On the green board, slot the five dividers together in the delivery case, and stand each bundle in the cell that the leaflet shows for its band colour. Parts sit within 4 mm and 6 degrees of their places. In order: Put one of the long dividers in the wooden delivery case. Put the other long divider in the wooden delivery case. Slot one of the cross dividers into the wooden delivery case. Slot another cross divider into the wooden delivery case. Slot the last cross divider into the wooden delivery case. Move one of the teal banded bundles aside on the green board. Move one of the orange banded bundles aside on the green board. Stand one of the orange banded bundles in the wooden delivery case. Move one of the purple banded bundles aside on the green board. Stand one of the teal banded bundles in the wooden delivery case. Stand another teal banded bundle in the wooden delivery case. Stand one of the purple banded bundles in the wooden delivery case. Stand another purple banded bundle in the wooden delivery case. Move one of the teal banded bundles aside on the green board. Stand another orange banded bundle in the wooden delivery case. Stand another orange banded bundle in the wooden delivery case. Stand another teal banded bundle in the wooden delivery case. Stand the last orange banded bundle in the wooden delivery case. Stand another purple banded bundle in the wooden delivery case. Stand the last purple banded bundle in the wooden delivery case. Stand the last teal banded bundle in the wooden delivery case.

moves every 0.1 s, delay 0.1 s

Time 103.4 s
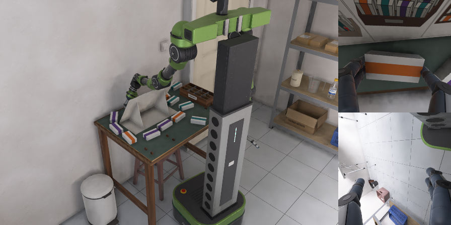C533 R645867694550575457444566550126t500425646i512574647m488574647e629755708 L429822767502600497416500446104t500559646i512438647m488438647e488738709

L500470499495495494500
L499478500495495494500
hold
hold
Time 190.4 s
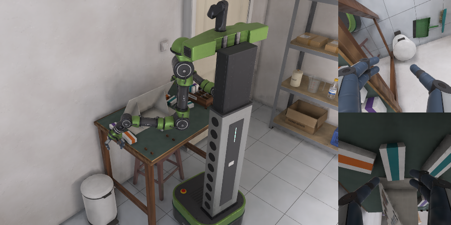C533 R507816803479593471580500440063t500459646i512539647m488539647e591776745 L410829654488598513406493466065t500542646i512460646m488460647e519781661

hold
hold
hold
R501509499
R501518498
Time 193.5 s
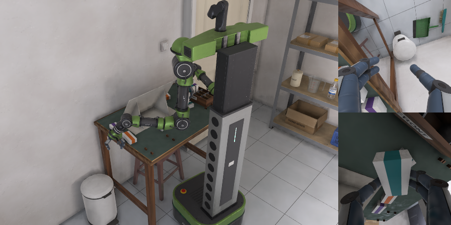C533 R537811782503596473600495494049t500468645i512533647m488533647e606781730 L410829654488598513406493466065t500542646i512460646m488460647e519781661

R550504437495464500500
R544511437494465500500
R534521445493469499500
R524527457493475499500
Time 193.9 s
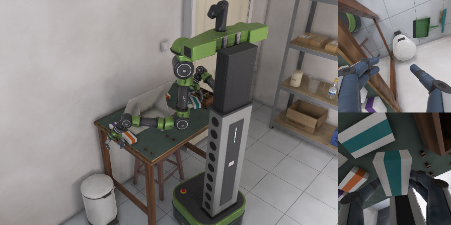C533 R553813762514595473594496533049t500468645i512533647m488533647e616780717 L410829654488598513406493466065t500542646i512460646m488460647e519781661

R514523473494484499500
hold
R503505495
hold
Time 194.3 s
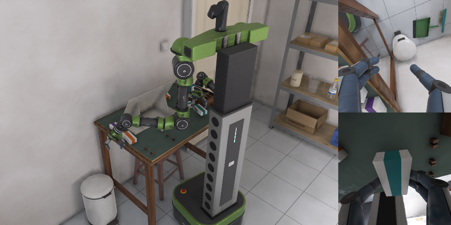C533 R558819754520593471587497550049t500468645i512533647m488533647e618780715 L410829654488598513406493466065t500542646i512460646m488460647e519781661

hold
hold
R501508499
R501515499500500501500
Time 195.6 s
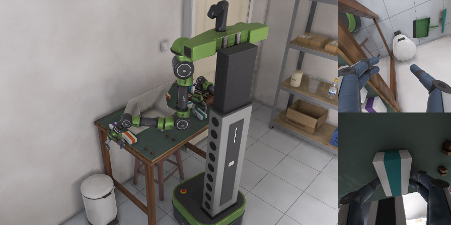C533 R558828753520593470586498550053t500465645i512535647m488536647e619780714 L410829654488598513406493466065t500542646i512460646m488460647e519781661

Rt500493500i500506500m500506500
Rt500495500i500504500m500504500
hold
hold
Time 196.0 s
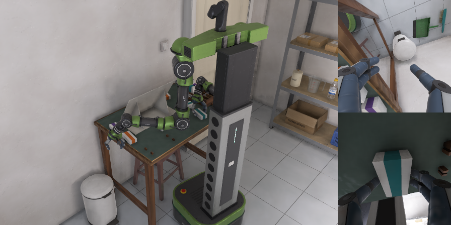C533 R558828753520593470586498550064t500459645i512540647m488540647e619780714 L410829654488598513406493466065t500542646i512460646m488460647e519781661

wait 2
R501488500
R501476502500501501500t500497501i500502500m500502500
R500469508503503503500
R499470517507506505500t500498500
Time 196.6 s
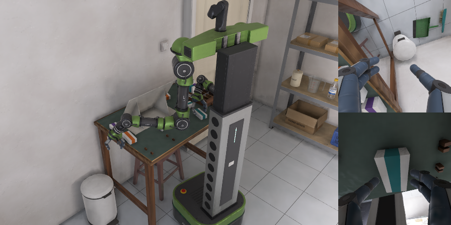C533 R558824754519594470587498550067t500458646i512541647m488541647e619780714 L410829654488598513406493466065t500542646i512460646m488460647e519781661

R490480533510509506500
R479491549511510506500
R466497559512509506500
R457499562513506506500
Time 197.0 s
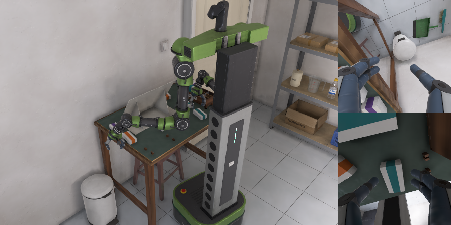C533 R554818765510597479591499541069t500457645i512542647m488542647e617780716 L410829654488598513406493466065t500542646i512460646m488460647e519781661

R450497560514504507500
R445495557515502508500
R442492553516500508500
R440491550516499509500
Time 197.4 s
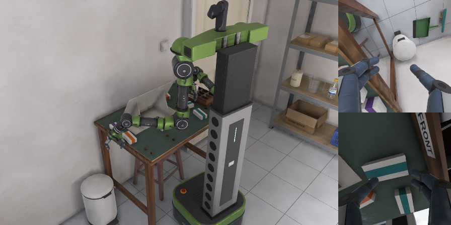C533 R534817787501600495593500537069t500456645i512542647m488542647e604780731 L410829654488598513406493466065t500542646i512460646m488460647e519781661

R438490548517499509500
R437489546517498509500
R435489544518498509500
R436491541518497508500
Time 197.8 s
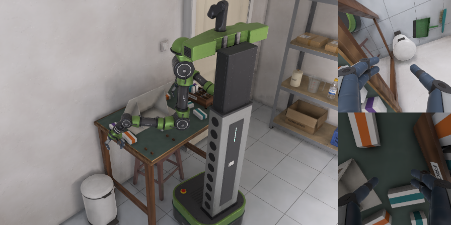C533 R514814803492599514592502539069t500456645i512542647m488542647e593777742 L410829654488598513406493466065t500542646i512460646m488460647e519781661

R443498534517497507500
R453505527514497505500
R470507516510498503500
hold
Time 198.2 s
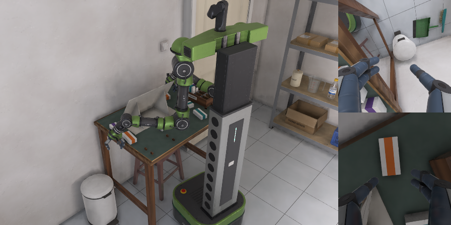C533 R497814814486595529591501541069t500456645i512542647m488542647e584774748 L410829654488598513406493466065t500542646i512460646m488460647e519781661

hold
hold
hold
hold
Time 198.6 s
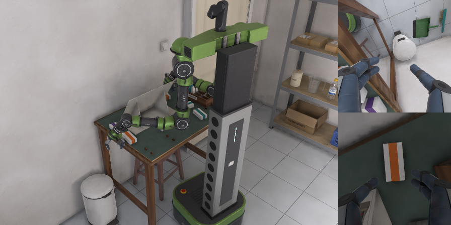C533 R495815814486594531591500542069t500456645i512542647m488542647e584774748 L410829654488598513406493466065t500542646i512460646m488460647e519781661

R501509501
R501518501
R501526501
R501527501
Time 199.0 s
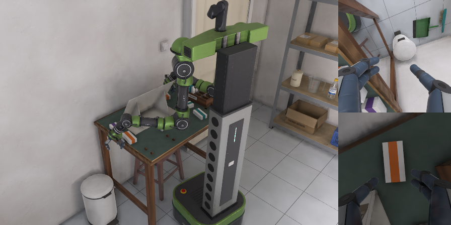C533 R495819815486594531591500542069t500456645i512542647m488542647e584774748 L410829654488598513406493466065t500542646i512460646m488460647e519781661

R501524500500501500500
R501520500t500504500i500496500m500496500
R501512499t500505500i500495500m500495500
Rt500505500i500495500m500495500
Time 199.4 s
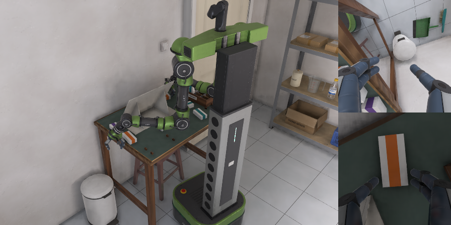C533 R495827815486594531591500541064t500459645i512540647m488540647e584774747 L410829654488598513406493466065t500542646i512460646m488460647e519781661

Rt500505500i500495500m500495500
R501500500t500505500i500495500m500495500
Rt500505500i500495500m500495500
Rt500505500i500495500m500495500
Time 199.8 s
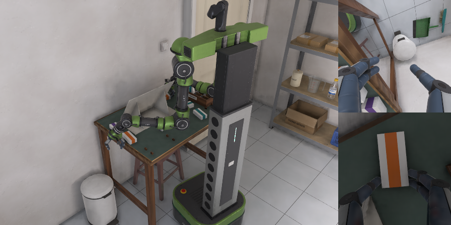C533 R495827815486594531591500541053t500465645i512534647m488534647e584774747 L410829654488598513406493466065t500542646i512460646m488460647e519781661

Rt500501500i500499500m500499500
Rt500511498i500492499m500492499
Rt500522494i500484496m500483496
Rt500529490i500477494m500477494
Rt500527491
Rt500528491i500476494m500476494
hold
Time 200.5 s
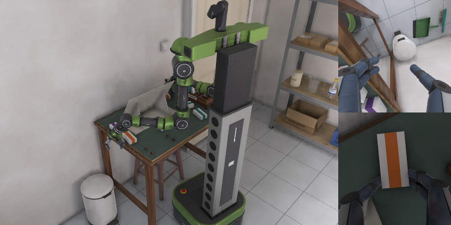C533 R495827815486594531591500541049t500468644i512533647m488533647e584774747 L410829654488598513406493466065t500542646i512460646m488460647e519781661

Rt500527491
hold
R501497499
R501489500
R502479499
R504468499498501501500
R509459497495504502500
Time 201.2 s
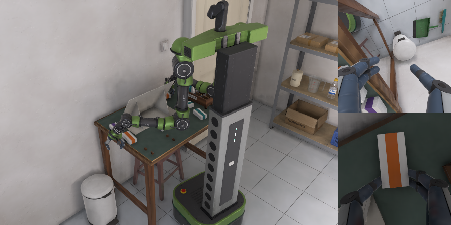C533 R495822815486594531591500541049t500468644i512533647m488533647e584774747 L410829654488598513406493466065t500542646i512460646m488460647e519781661

R520449495489508503500
R532441491484511504500
R544436488480514505500
R553436486477516505500
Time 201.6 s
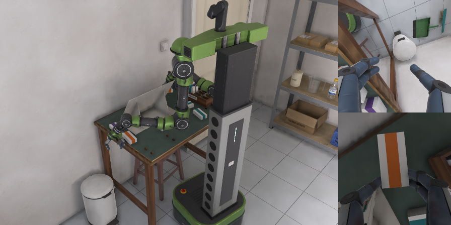C533 R502807813485597520594508532049t500468644i512533647m488533647e586774748 L410829654488598513406493466065t500542646i512460646m488460647e519781661

R559438486474517506500
R563441487472518505500
R566444490470518505500
R568447493469519505500
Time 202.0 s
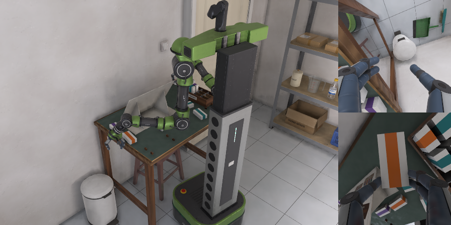C533 R520787808479598496597521509049t500468644i512533647m488533647e592776749 L410829654488598513406493466065t500542646i512460646m488460647e519781661

R569452497467519506500
R568456501466519506500
R567463508465519507500
R565470515464519507500
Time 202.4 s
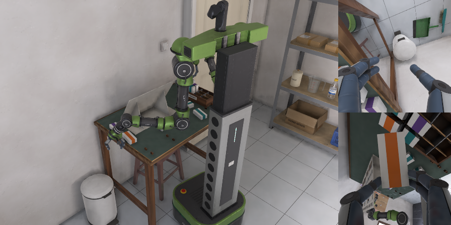C533 R544770807467587464594526476049t500468644i512533647m488533647e601775755 L410829654488598513406493466065t500542646i512460646m488460647e519781661

R561482526462519508500
R554493535462519509500
R542510544464518509500
R529525549468516508500
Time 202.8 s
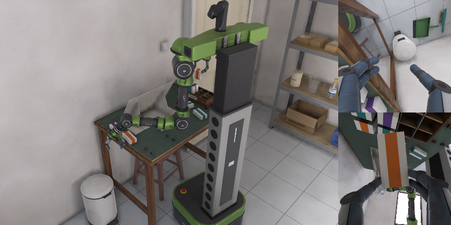C533 R562766817449562441583518447049t500468644i512533647m488533647e609772763 L410829654488598513406493466065t500542646i512460646m488460647e519781661

R516541547474514507500
R506551542479511505500
R501554530486508504500
R498550519491506502500
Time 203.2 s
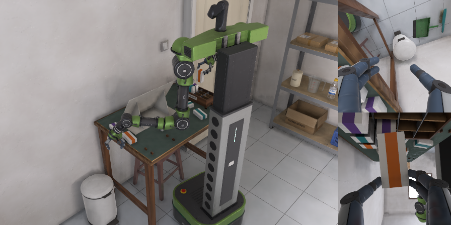C533 R565780831437540434574507433049t500468644i512533647m488533647e612768770 L410829654488598513406493466065t500542646i512460646m488460647e519781661

R498536509
R499519503499502500500
hold
hold
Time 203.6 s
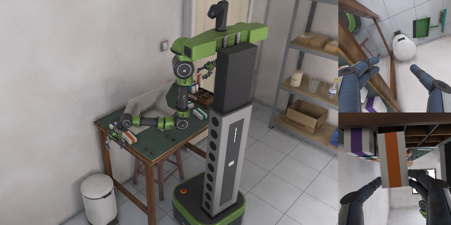C533 R565789834434537434572505431049t500468644i512533647m488533647e612768772 L410829654488598513406493466065t500542646i512460646m488460647e519781661

hold
hold
R498502497500500502500
R497505495499501504500
R497510495499501504500
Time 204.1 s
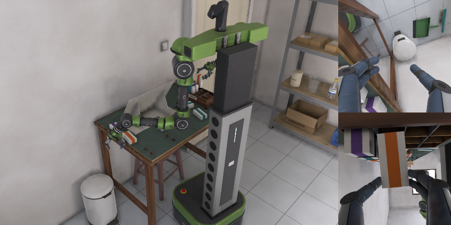C533 R564790833434537435572506431049t500468644i512533647m488533647e612768771 L410829654488598513406493466065t500542646i512460646m488460647e519781661

R498513496
R499518498
R500522499
R500526499
